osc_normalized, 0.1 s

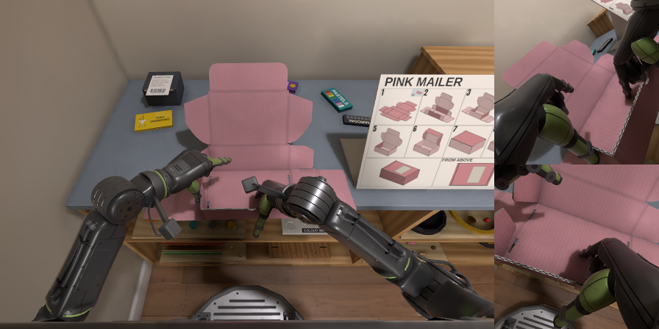R 340 -26 26, -19 37 -91, 97 -5 -22, 71, tips 15 -12 123, 15 105 124, 6 43 74, -10 40 66, -21 39 60. L 399 83 92, 33 -31 -89, -65 61 -45, 74, tips 15 14 122, 15 -106 124, 6 -44 74, -10 -40 66, -21 -39 60. Base. Head 0 54. Camera 91 1 572, 59 0 -81, 0 -100 0

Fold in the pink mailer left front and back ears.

[0.000, 0.000, 0.000, 0.001, -0.003, 0.000, -0.53, 0.000, 0.000, 0.000, 0.000, 0.000, 0.000, 0.000, 0.000, 0.000, 0.000, 0.000, 0.000, 0.000, 0.000, 0.000, 0.003, -0.050, -0.003, -0.001, -0.001, 0.066, -0.46, -0.002, -0.006, -0.001, 0.000, 0.000, 0.000, 0.000, 0.000, 0.000, 0.000, 0.000, 0.000, 0.000, 0.000, 0.000, 0.000, 0.000, 0.000, 0.000, 0.000]
